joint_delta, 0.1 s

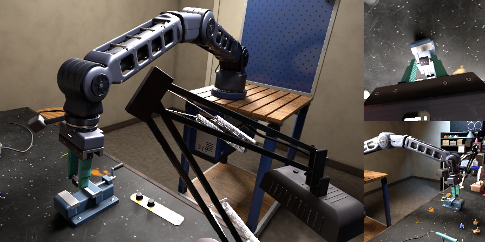R joints -11 70 -2 39 0 63 14, 1163 99 95, 14 -1 -99, -6 -100 0, 40. Camera 1407 568 438, -74 -57 -36, -63 77 8

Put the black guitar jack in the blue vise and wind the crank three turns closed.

R506501512503499493462490
